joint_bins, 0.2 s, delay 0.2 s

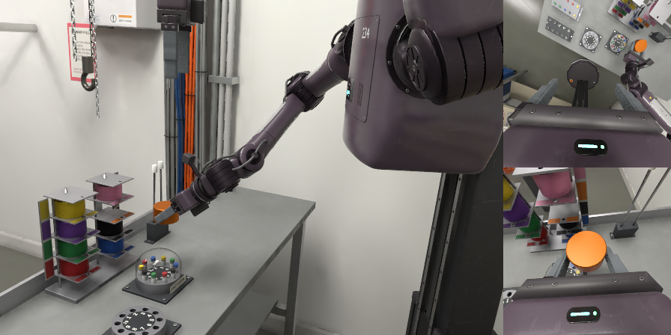R joints 33 62 -82 105 16 -60 -89, 515 -319 965, 70 -31 -64, -41 -91 0, 65. L joints 160 -4 -136 95 -28 65 -162, 444 -30 1364, 0 0 -100, 0 -100 0, 110. Torso joints 919. Base. Camera 312 738 1424, -1 -96 -29, -100 -1 6

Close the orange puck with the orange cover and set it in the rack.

131 122 130 126 124 126 127 130 128 128 128 128 128 128 128 255 128 128 128 128
